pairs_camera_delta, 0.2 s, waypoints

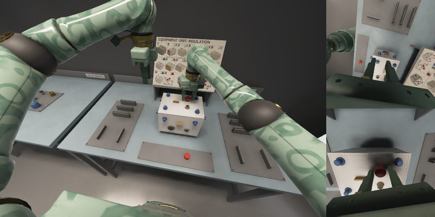R 132 -56 574, 0 70 72, 100 -4 5, 40. L -66 -123 439, -1 70 72, 17 -70 69, 28. Base. Camera 574, 0 -70 -71

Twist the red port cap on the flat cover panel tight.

R: position x=+0 y=+1 z=+0 rotation rx=-0.1 ry=-7.8 rz=-7.8 grip=-40 | L: position x=+0 y=+0 z=+0 rotation rx=+0.1 ry=+0.0 rz=+0.0 | base forward=+0 left=+0 turn_left=+0.0
